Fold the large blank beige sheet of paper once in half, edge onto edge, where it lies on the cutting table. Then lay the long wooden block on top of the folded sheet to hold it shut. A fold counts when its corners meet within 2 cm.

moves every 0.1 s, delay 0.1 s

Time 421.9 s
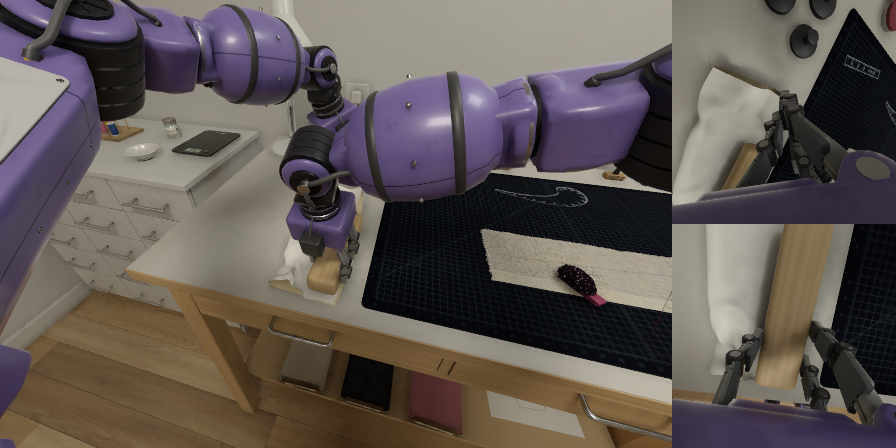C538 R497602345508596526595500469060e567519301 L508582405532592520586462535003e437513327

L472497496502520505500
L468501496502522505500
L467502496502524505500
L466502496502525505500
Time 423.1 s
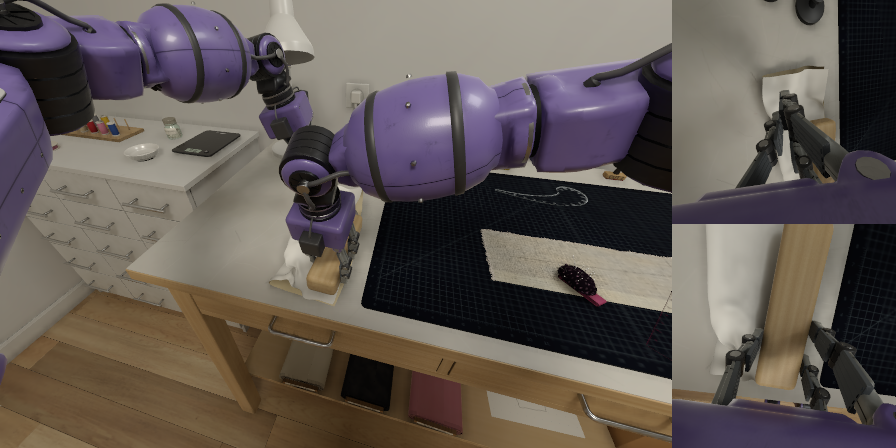C538 R497602345508596526595500469060e567519301 L480582403535593508593466482003e421518324

R500507499 L463501509497500488500
L465501509498500488500
L468501508498500488500
L479501506499500493500
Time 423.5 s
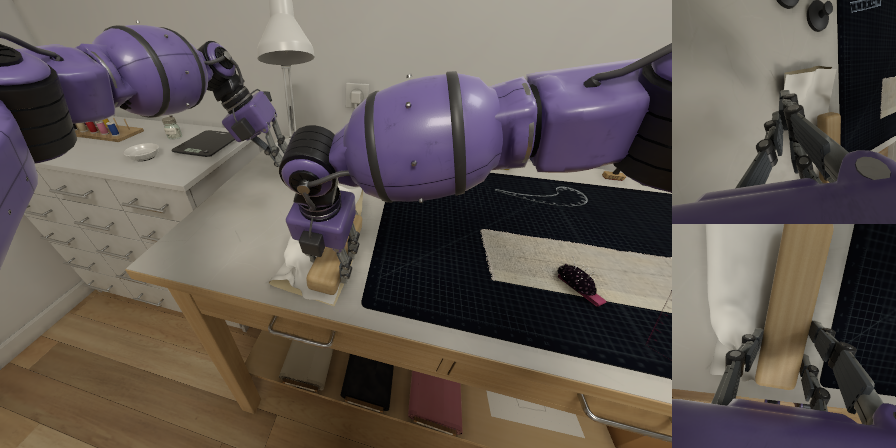C538 R497602345508596526595500469060e567519301 L465582407552585504585449484003e415526322

L493501503
hold
hold
R500504499
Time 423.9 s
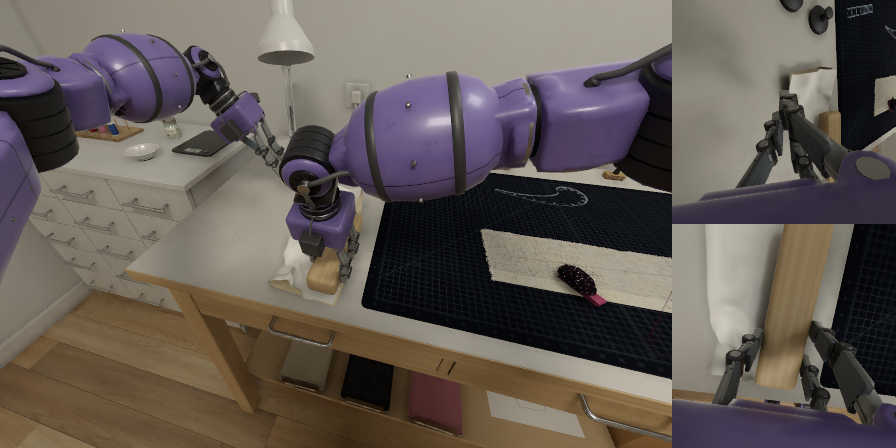C538 R497602345508596526595500469060e567519301 L463582408553584504584448484003e415526323

R500503499500500499518
L500500500
hold
hold
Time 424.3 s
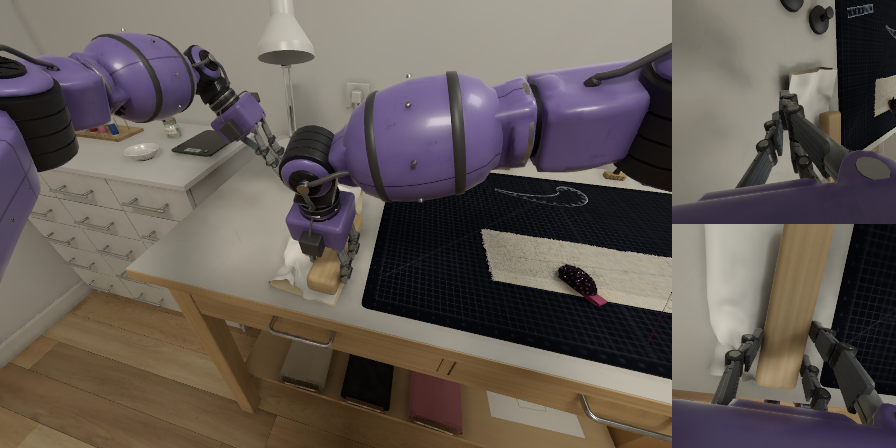C538 R497603345509596526595500469072e567519301 L463582408553585504584448484003e415526322

hold
hold
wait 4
R500499499
hold
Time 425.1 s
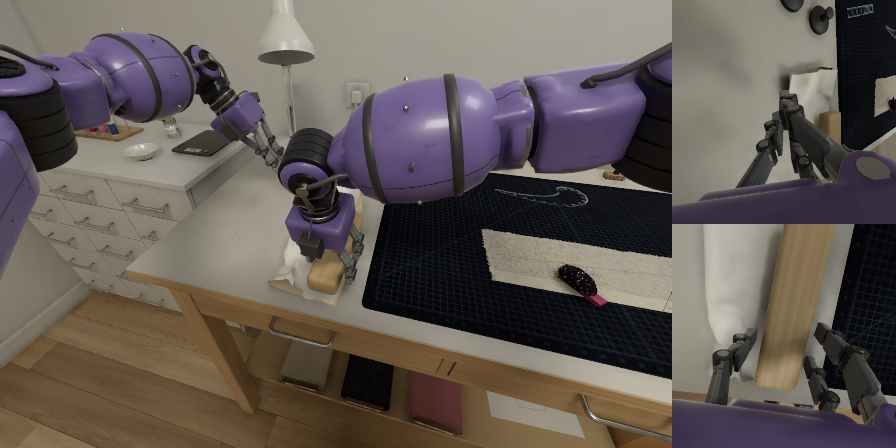C538 R497603345509596526595499469078e567519301 L463582408553585504584448484003e415526322

hold
hold
R500493500 L491493488499501502500e488488491
R500485500 L483486475498501505500
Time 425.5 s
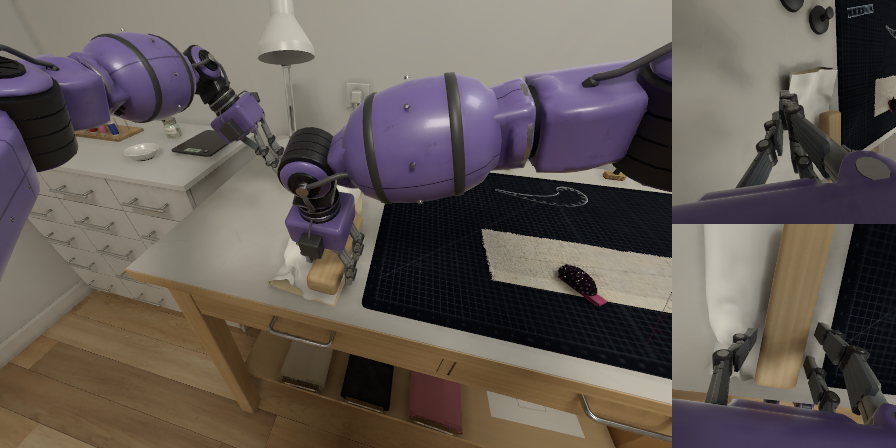C538 R497602345509596526595499469078e567518300 L462582406552585503584449484003e413525321

R499478499 L478481469499501506500
R500477498 L478483468498502506500
R503472500 L479483471498502505500
R507469500 L481485474498501505500
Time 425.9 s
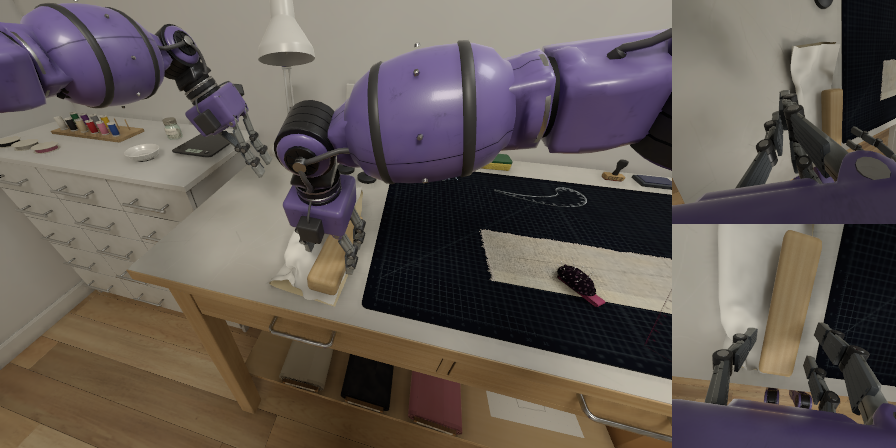C538 R497591345509596526595500469078e569513299 L453574393545589501588456483003e400517312

R514466496e513480489 L488490483498501504500
R520464493e519478485 L496496493
R528468492 Le502499501
R534473490
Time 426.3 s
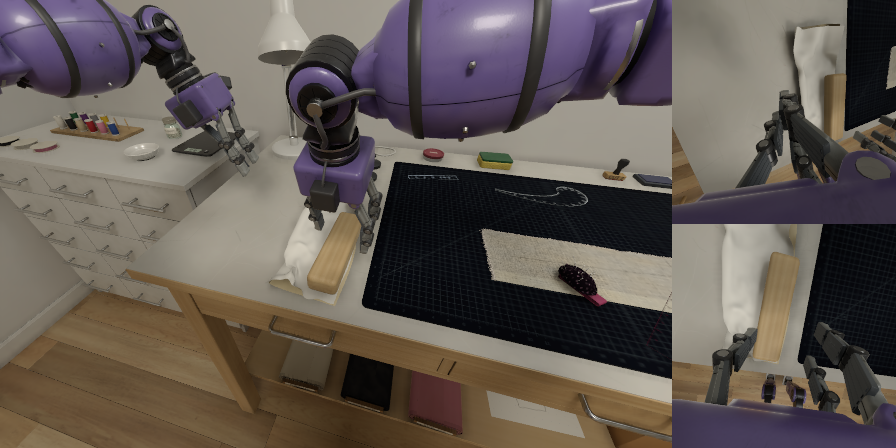C538 R506576342509596526595500469078e577504292 L449571388542591499590459483003e397515308

R540480487
R544485484
R546489482
R547490482e539495468
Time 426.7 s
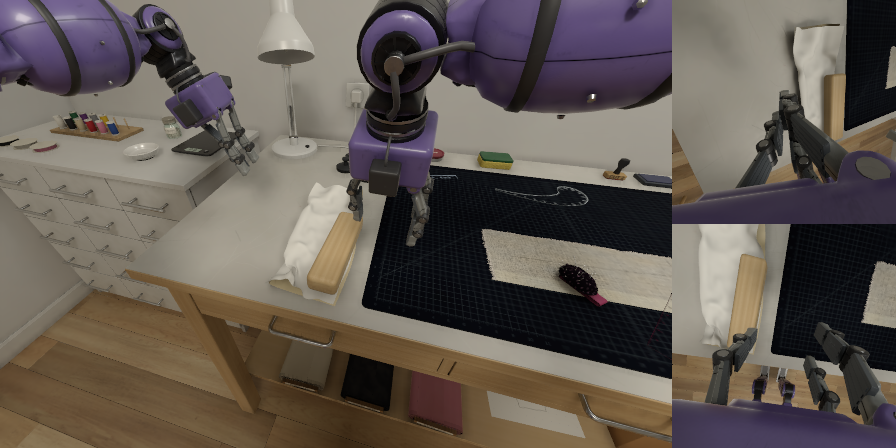C538 R524568335509596526595500469078e594501281 L450571388542591499589459483003e398515309

R547490482
R543490483
R527495489
hold
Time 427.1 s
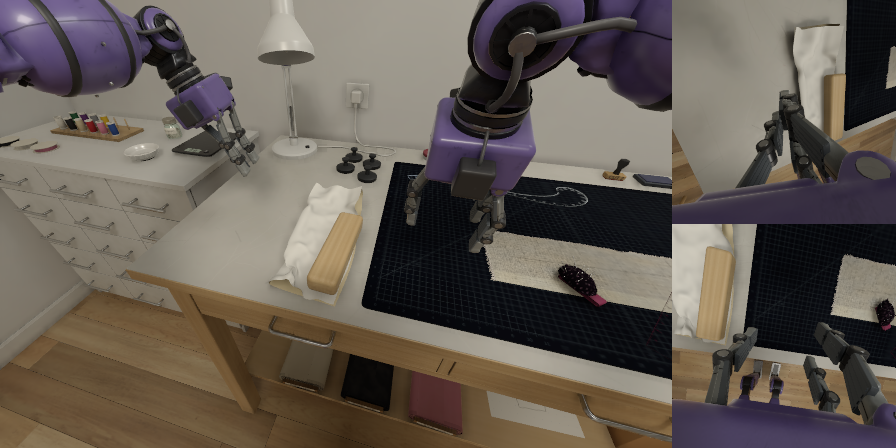C538 R541565328508596526595500469078e607501268 L450571388542591499590459483003e397515309

hold
hold
hold
R501500500
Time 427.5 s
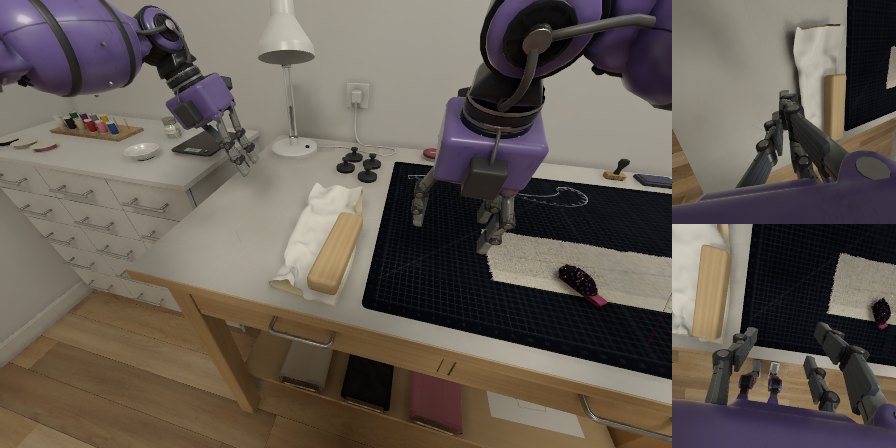C538 R541565328509596526595500469078e608501268 L450571388542591499590459483003e398515309

R501500500 L500499499
R501500501 L500499499
hold
hold
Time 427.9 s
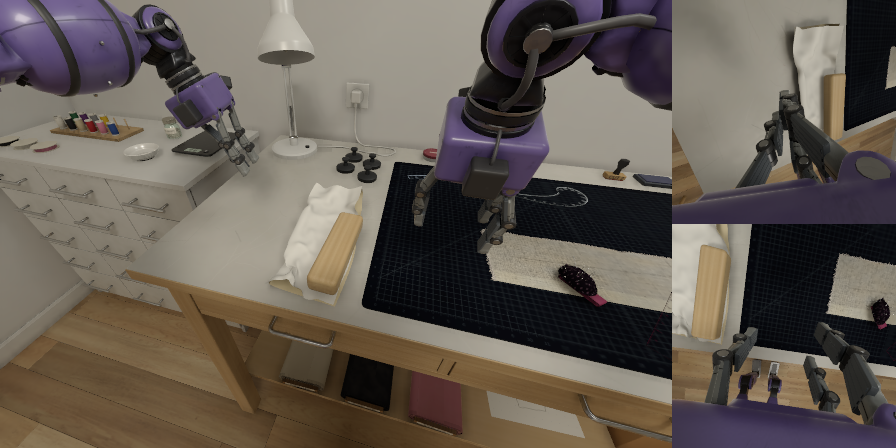C538 R542565328509596526595499469078e608501268 L450571388542591499590459483003e397515308

hold
L500500500500500500540
L500500500500500500540
L500500500500500500540
L500500500500500500540
L500500500500500500540
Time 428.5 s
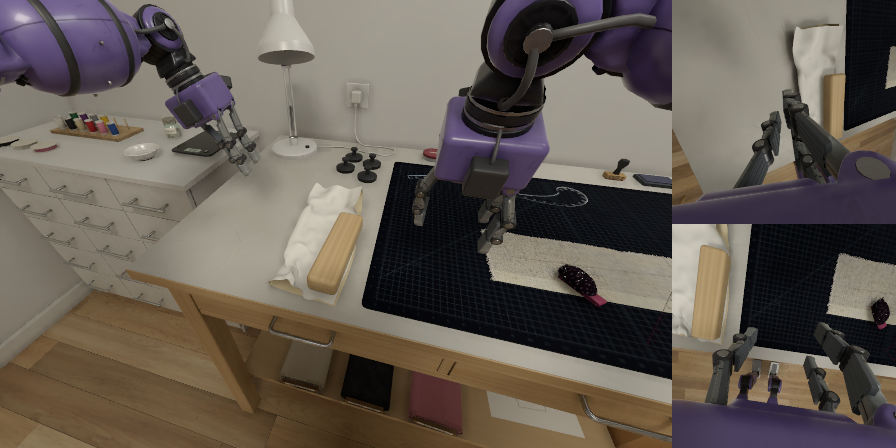C538 R542565328509596526595500469078e608501268 L450571388542591499590459483027e397515308

L500500500500500500540
L500500500500500500522
hold
hold
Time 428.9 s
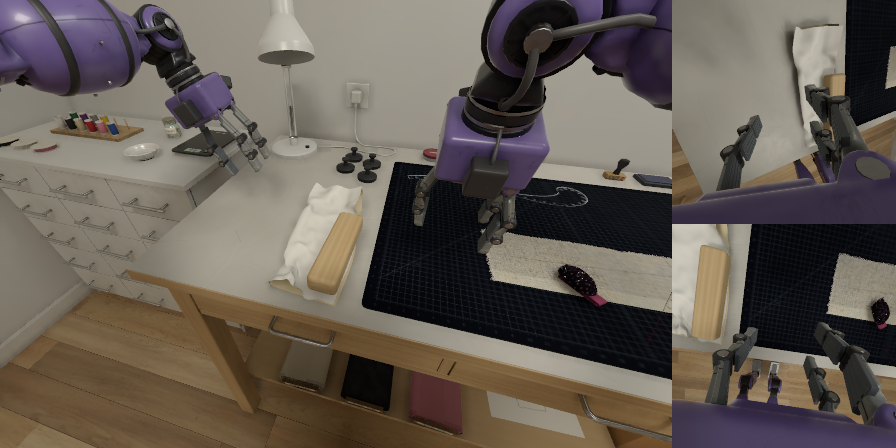C538 R542565328509596526595500469078e608501268 L450571388542591499590459483069e397514308

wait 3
L500500501
hold
L500501500
hold
hold
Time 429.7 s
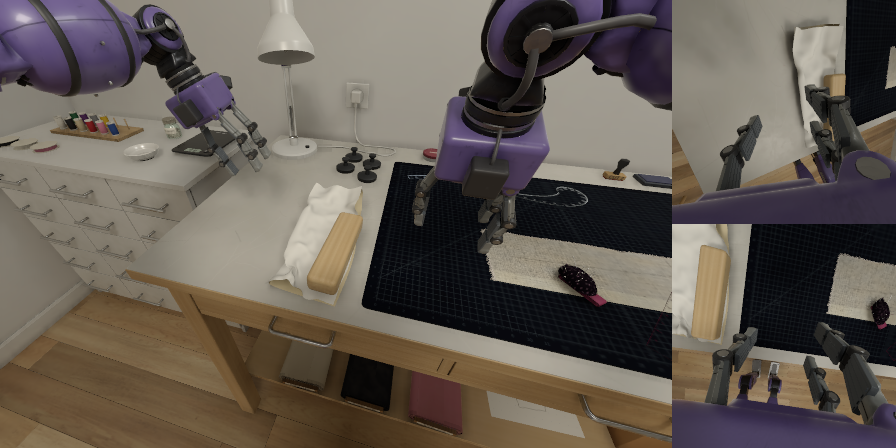C538 R542565328509596526595500469078e608501268 L450571388542591499590459483069e397515309

hold
hold
hold
hold
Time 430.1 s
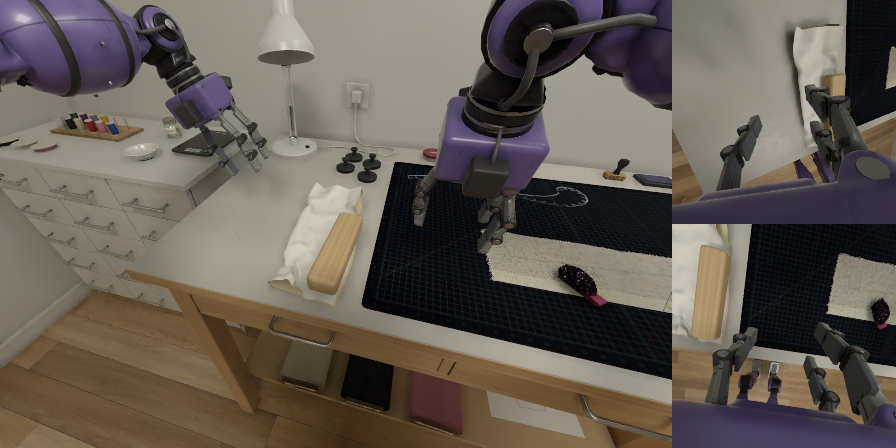C538 R542565328509596526595500469078e608501268 L450571388542591499590459483069e397515309

hold
hold
hold
hold
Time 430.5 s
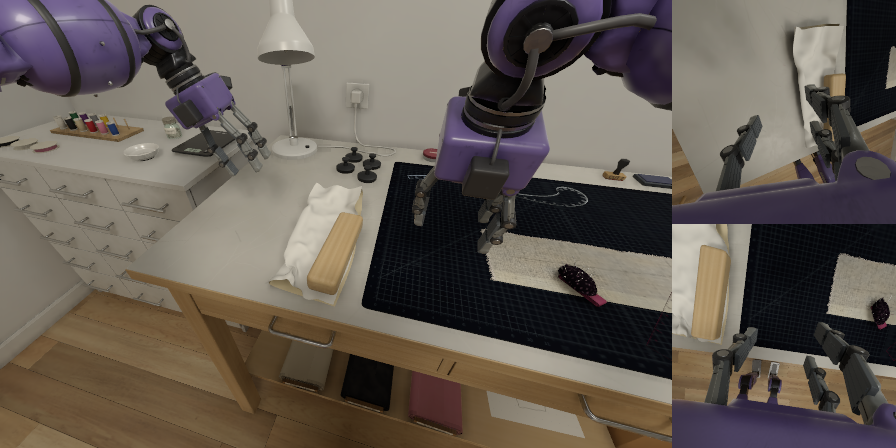C538 R542565328509596526595500469078e608501268 L450571388542591499590459483069e397515309

done
